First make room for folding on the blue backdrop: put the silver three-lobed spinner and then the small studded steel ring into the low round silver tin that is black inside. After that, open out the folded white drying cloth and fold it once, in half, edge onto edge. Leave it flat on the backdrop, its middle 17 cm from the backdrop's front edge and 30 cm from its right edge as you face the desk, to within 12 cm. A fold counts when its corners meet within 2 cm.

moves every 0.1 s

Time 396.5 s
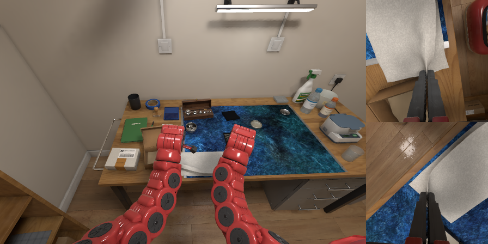C543 R559681360499600505430496571002e539621313 L494681360500600503491503400003e488618310

R500480513505501500500 L499481513507500501500
R499469523508503500500 L500472522512500502500
R499464530510504500500 L500468530514500504500
R499466535510504501500 L499470535515500506500
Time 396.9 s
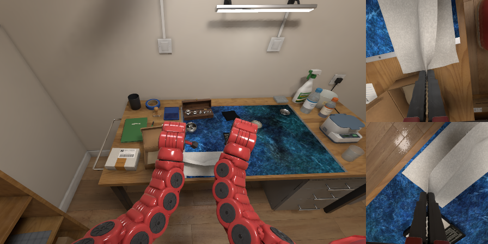C543 R559672368500599513432490573002e540617315 L494673367497599515491514402003e490616309

R499470539510504501500 L499473539515500507500e502487508
R499475543510504502500 L498478543516500508500e501491510
R498479546511505502500 L498484544517499509500e501494511
R497487547512505503500 L498492545518499510500
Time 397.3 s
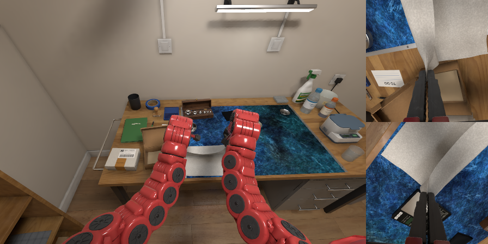C543 R559664382500597523436482575002e546611319 L493667381488594531489529405003e491612312

R497494549514505503500 L498497545519499511500
R497504548515505503500 L499504544519500511500
R498511548516505503500 L499510541518500510500
R497516544516505503500 L498515536516500509500
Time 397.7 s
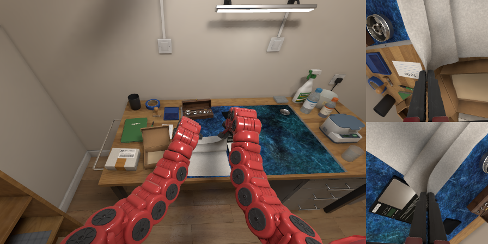C543 R558666397499593537441470575002e553611323 L493669395476585548485545412003e493615315

R498521537514505502500 L498518532515500507500
R497522530512504501500 L498519528513500506500
R498523524510504501500 L498520523510500504500
R498523520509504501500 L499520519508501503500
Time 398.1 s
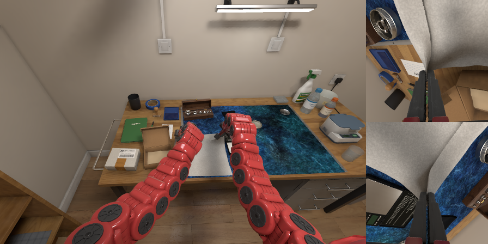C543 R558674407499588548445460573002e555616325 L492675405470576558482555418003e494619318

R499523519508504500500 L500522516506501502500
R499524517508503500500 L499523515505501502500
R498524516507503500500 L498523516505501502500
R500519513506503500500 L498518512504500501500
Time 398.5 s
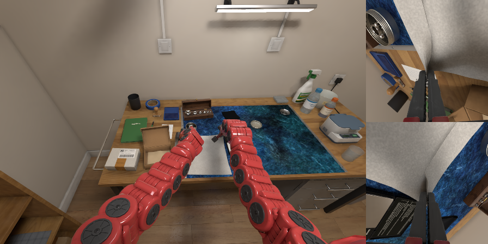C543 R557682413501584554448454572002e556620326 L492683410468571562479559422003e495619322

R498512508 L499511506
hold
hold
L498498498
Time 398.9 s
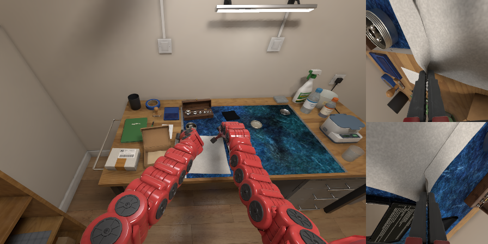C543 R557684415501583556449453572002e556621327 L492685412468571563480560423003e498617325

hold
hold
hold
R499498499501506504500 L498497497501498498500
R499497499501512508500 L499496497502496496500
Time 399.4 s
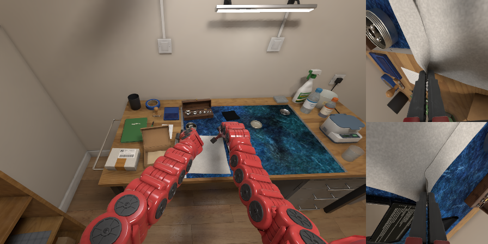C543 R557684415501583556450452572002e556622326 L492685412468571563480560423003e497617325

R499496499501517512500 L499496497503494494500
R500495499501519513500 L501495498504494494500
R500496499501520513500 L500496497504493494500
R499497498500520513500 L500496497503493494500
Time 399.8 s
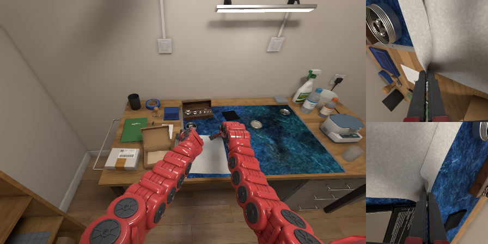C543 R558684415501583556472446580002e555624326 L492684411468571563489563423003e497620323

R499496498500520512500 L500495498503493494500
R500496498500519513500 L499495498503493494500
R500496498501519513500 L499495498504493494500
R499497499501519513500 L499495498504493494500
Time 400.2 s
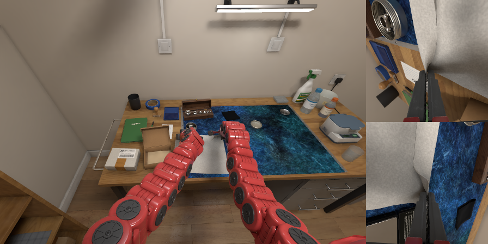C543 R558683414501583556498444583002e554625326 L492683411468571563500566425003e497621323

R499497499501520513500 L500496498504494494500
R500496499501520513500 L500495499504494494500
R500496498500520513500 L500496499503494494500
R499496498500519513500 L500496499503493494500
